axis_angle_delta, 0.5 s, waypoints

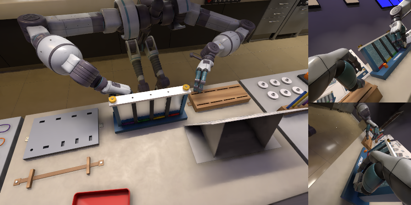R 648 -391 48, 20 -1 -98, 18 98 3, 38, tips 21 29 153, 30 87 154, 6 88 154. L 700 -2 76, 51 -46 -73, -55 49 -68, 31, tips 21 -32 153, 30 -83 155, 6 -84 155. Camera 1136 -459 669, -57 27 -78, 40 91 2

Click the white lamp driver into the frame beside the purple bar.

right position: 0.0 -0.2 -0.4; rotation: 0.19 -0.93 0.31 0.1; gripper: 2.3; thumb: 0.3 2.7 -0.7; index: 0.0 -1.9 -0.5; middle: 0.0 -0.7 -0.2
left position: 0.0 0.0 0.0; thumb: 0.0 0.0 0.0; middle: 0.0 0.0 0.0
